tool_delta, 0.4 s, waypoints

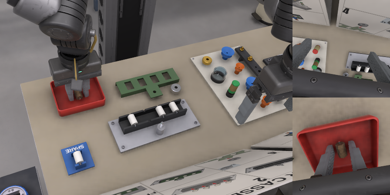R -104 618 477, 0 100 0, -91 0 -41, 29. L 297 457 344, 0 100 0, -94 0 -33, 110. Camera 635, 9 79 61, 99 -12 0

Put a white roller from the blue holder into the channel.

R519506456501499500500 L500500500
